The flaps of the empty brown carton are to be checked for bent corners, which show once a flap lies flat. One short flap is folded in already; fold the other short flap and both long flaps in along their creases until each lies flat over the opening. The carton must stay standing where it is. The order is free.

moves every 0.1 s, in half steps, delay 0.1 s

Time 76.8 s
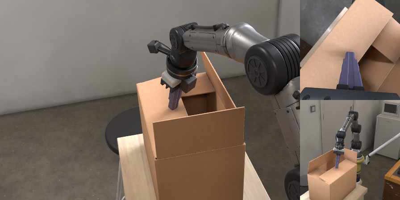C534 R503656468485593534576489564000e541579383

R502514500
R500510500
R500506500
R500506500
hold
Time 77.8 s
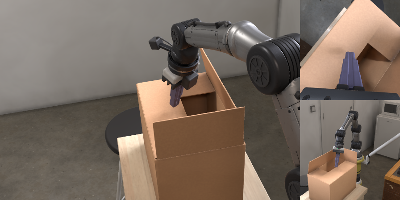C534 R505648468485593534577489563000e543578381

R553410508500512500500
R568422510498514498500
R582440514498518498500
R593458515500522500500
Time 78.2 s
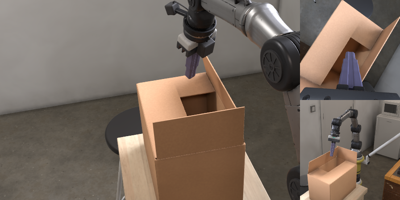C534 R520631471489593535583489554000e548576379

R594480515500522500500
R590500513500520498500
R568524510500516498500
R541540507500510500500
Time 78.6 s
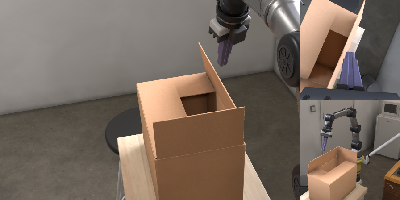C534 R538631473494593536590489542000e552575379

R506548501500502500500
R477546497500496498500
R457534493500490498500
R442522491500486500500
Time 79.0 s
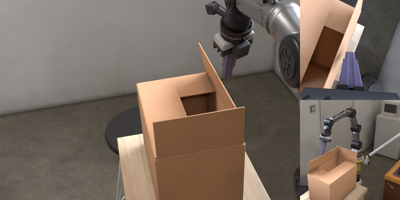C534 R535640473494593535589489544000e551576379

R436524490500486500500
R436536490500486500500
R444550491500486502500
R455556493500490502500
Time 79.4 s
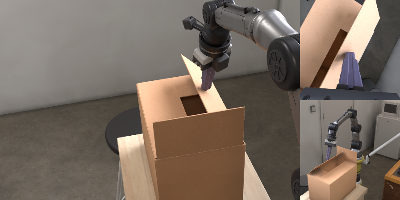C534 R522648471490593535584489553000e548577380

R471550495500494500500
R486540498500496500500
R494530499
R498522500
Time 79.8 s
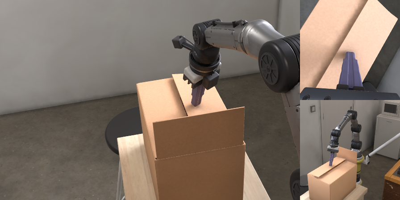C534 R517657470489593534582489556000e546578382

R498512500
R500506500
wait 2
R500480496
R499452490500498500500
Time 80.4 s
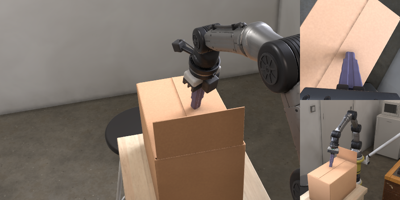C534 R517657470489593534582489556000e546578382

R495424476500496500500
R493416459498496500500
R492418438498494500500
R493430424498492498500
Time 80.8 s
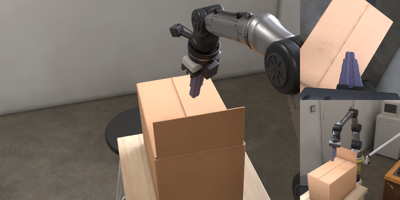C534 R516641463488593534581490558000e548574372

R496444416496490499500
R497456408496490499500
R500466403496490499500
R504476401496490499500
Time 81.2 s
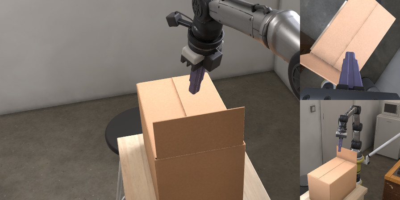C534 R515630444487594531576490564000e554571355

R508490404494490499500
R510502414494490499500
R508520433496492499500
R507538455498494498500
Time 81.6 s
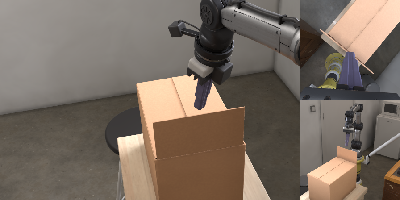C534 R517628424485595527571491570000e561571342

R502550484
R499552508
R496538531500504500500
R494520547500506502500
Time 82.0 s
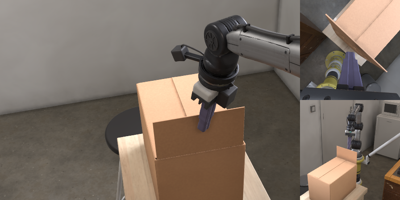C534 R517639422486595526570491571000e560571343

R491510560502508502500
R490512568504508501500
R490524568504506501500
R490536564502504502500
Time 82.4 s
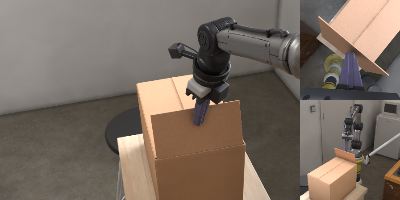C534 R515642435486595529574491566000e554571354

R492548551502504500500
R495554539502504500500
R497550525
R498540514
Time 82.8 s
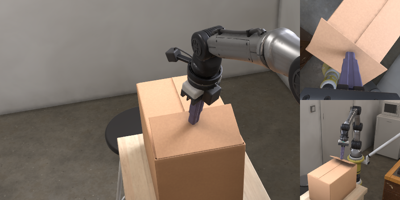C534 R514653446487595530576491564000e550573364

R499528506502500500500
R500520502
R500510500
hold
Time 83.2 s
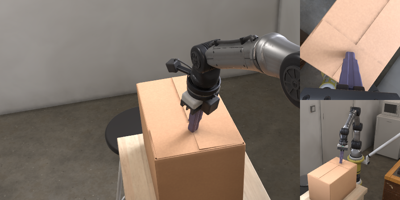C534 R513658447487594531576490564000e550574365

hold
R500486498
R501462496500500500540
R503434492500500500540
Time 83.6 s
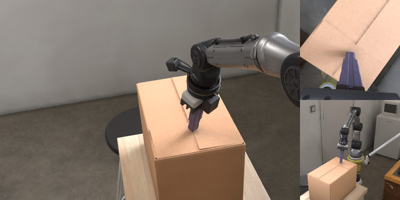C534 R514654447487594531576490564005e550573364

R508422483500500500540
R511416474500500500540
R514420468498500500540
R516424464498500498532
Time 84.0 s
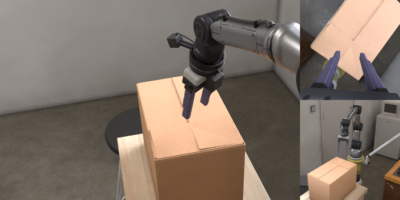C534 R516636441487594530576490564062e554571356

R517430460498500498500
R516446464
R513462474498500500500
R506482487
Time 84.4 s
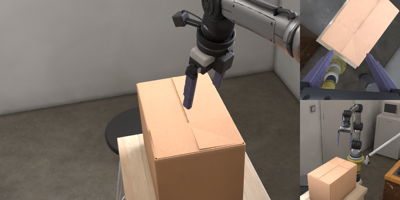C534 R519624434487595529576490564080e557570349

R501494496
hold
hold
hold
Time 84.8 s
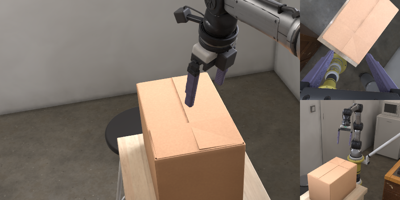C534 R519623433487595529576491564080e557570349

hold
hold
hold
hold
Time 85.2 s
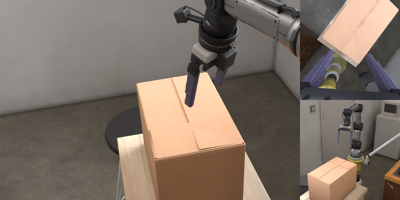C534 R519623433487595529576491564080e557570349

hold
hold
hold
hold
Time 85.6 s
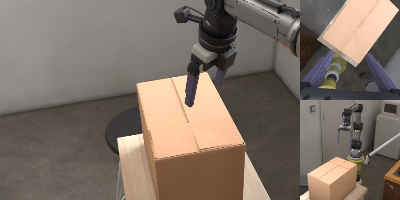C534 R519623433487595529576491564080e557570349

done
